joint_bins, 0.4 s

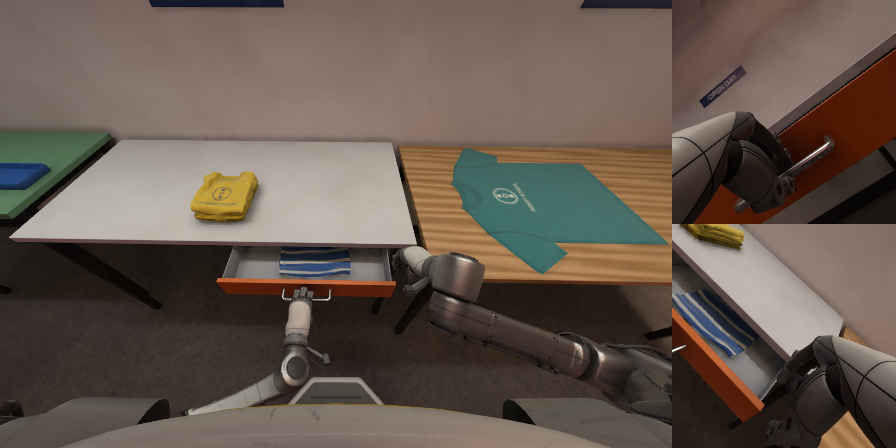R joints 12 51 -53 140 7 -80 61, 435 -192 902, 0 0 -100, 98 21 0, 48, tips 13 19 134, 25 83 136, 7 83 135, -12 83 132. L joints -3 26 -64 88 -83 -60 114, 429 94 741, 67 0 -74, -74 0 -67, 5, tips 17 -41 132, 24 -62 134, 6 -63 133, -11 -63 131. Torso joints 807. Base. Head 0 50. Camera 130 -1 1501, 64 0 -77, 0 -100 0

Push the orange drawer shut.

128 128 128 128 128 128 128 119 128 128 128 128 128 128 128 128 128 128 128 128 140 123 135 118 137 137 127 0 128 128 128 128 128 128 128 128 128 128 128 128 128 128 128 128 128 128
